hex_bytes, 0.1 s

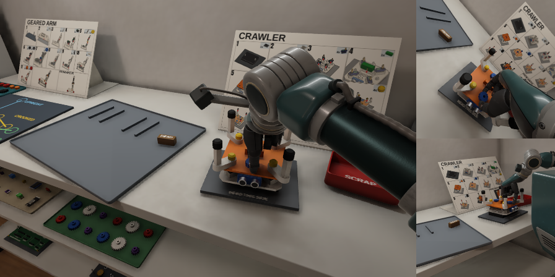R 85 298 396, 0 100 0, 11 0 99, 10, tips 13 28 124, 16 63 125, 6 44 68, -9 40 60, -21 40 55. Camera 377, -1 53 85, 100 1 0

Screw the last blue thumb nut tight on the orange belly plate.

7FB7FE8007FF809A8EFFF800800800800800800800800800800800800800800800
